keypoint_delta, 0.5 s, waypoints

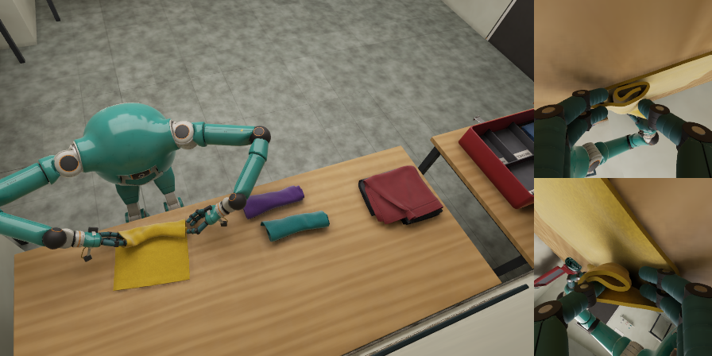R -458 1292 529, 80 56 23, -58 63 52, 37, tips 0 -28 145, 12 26 145, -12 27 146. L -206 1294 601, -80 56 -23, 3 -34 -94, 33, tips 0 26 145, 12 -25 146, -12 -25 146. Base. Camera 2130, 7 83 55, 100 -8 0

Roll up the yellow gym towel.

R491501497497504502502499497t500505498i500500500m500496499 L509498502500499496499502505t500500500i500500500m500500500
